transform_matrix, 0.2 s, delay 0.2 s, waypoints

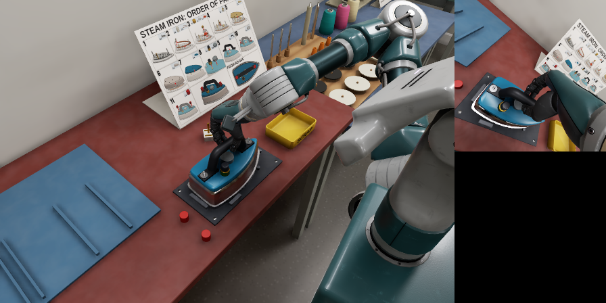R 431 -167 134, 0 0 -100, 98 -17 0, 18, tips 15 28 124, 24 60 126, 6 61 125, -10 40 59, -21 39 54. Base. Camera 113 308 707, 38 -57 -72, -83 -56 0
matrix: 0.174 0.985 0.000 0.431 0.985 -0.174 0.001 -0.167 0.001 0.000 -1.000 0.134; gripper: 0.018; thumb: 0.015 0.028 0.124; index: 0.024 0.060 0.126; middle: 0.006 0.061 0.125; ring: -0.010 0.040 0.059; little: -0.021 0.039 0.054
base: 0.000 0.000 0.000

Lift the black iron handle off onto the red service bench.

matrix: 0.162 0.987 0.000 0.431 0.987 -0.162 0.004 -0.167 0.004 -0.001 -1.000 0.140; gripper: 0.003; thumb: 0.017 0.046 0.119; index: 0.022 0.050 0.122; middle: 0.006 0.055 0.122; ring: -0.010 0.041 0.058; little: -0.021 0.040 0.052
